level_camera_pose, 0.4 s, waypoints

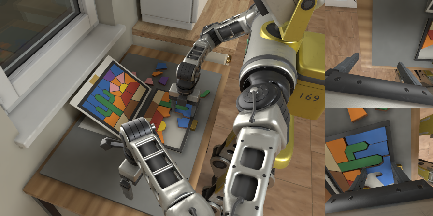R 88 792 686, 0 100 1, 94 0 -33, 68. L -55 669 333, -1 100 0, 50 0 87, 110. Base. Camera 839, 0 75 66, 100 0 0
R522698422500600501594500467068 L486667333499600500550500587110 B500500500

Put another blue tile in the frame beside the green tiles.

R522699421500600501594500467065
